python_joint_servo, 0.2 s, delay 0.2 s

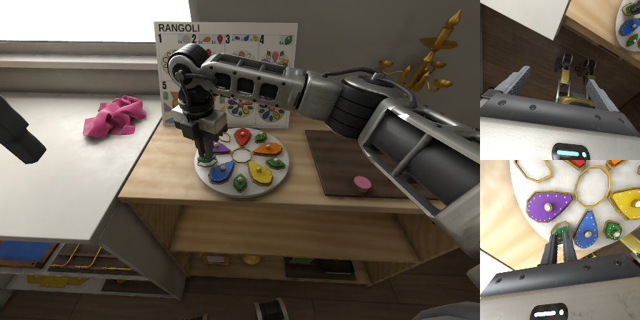R joints 82 8 -80 76 -99 97 -76, 477 12 49, 0 0 -100, -60 -80 0, 12. L joints 128 59 -85 123 -52 109 -108, 282 219 264, 0 0 -100, 0 -100 0, 110. Torso joints 329. Base. Head -10 46. Camera 119 -14 383, 68 -12 -72, -17 -98 0
right.servo_j([1.438, 0.136, -1.394, 1.320, -1.736, 1.692, -1.333])
right.gripper.move(0.012)
left.servo_j([2.228, 1.038, -1.480, 2.154, -0.901, 1.904, -1.891])
left.gripper.move(0.110)
torso.move(0.329)
base.move(0.000, 0.000, 0.000)
head.move(-0.174, 0.804)

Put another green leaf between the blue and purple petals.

right.servo_j([1.434, 0.135, -1.398, 1.313, -1.740, 1.686, -1.338])
right.gripper.move(0.000)
head.move(-0.171, 0.803)
